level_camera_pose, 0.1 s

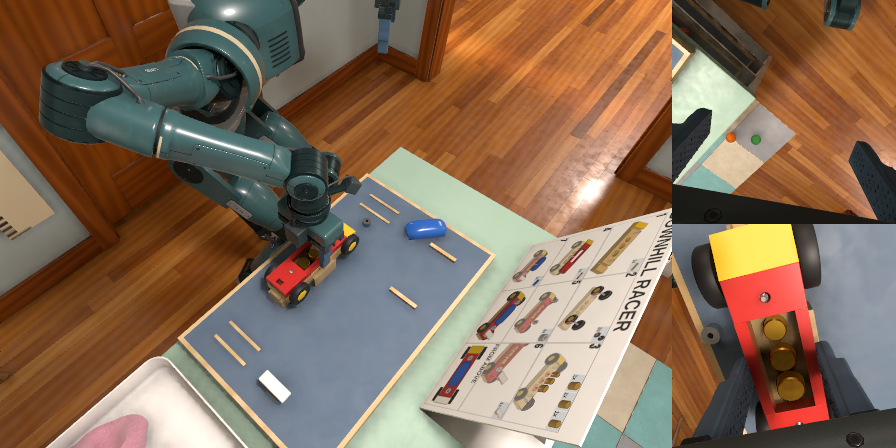R -44 673 428, 0 100 0, 74 0 -67, 49. L 104 486 851, 0 100 0, 20 0 98, 110. Base. Camera 758, 0 81 59, 100 0 0
R489668357500600500574500433049 L526622463500600500520500598110 B500500500

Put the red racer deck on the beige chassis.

R489669357500600500574500433044
